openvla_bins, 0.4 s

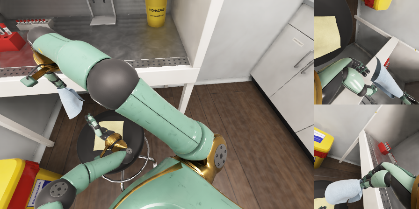R -321 -63 436, -1 57 82, -86 -43 29, 0, tips 14 36 106, 18 46 107, 4 38 105. L -259 50 498, -49 -83 -26, 55 -7 -83, 36, tips 13 -15 104, 18 -64 106, 4 -64 105. Camera 1210, 0 -57 -82

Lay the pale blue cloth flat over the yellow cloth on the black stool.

128 128 128 128 128 128 1 128 128 128 128 128 128 128 128 128 122 119 129 126 129 129 115 128 128 128 128 128 128 128 128 128
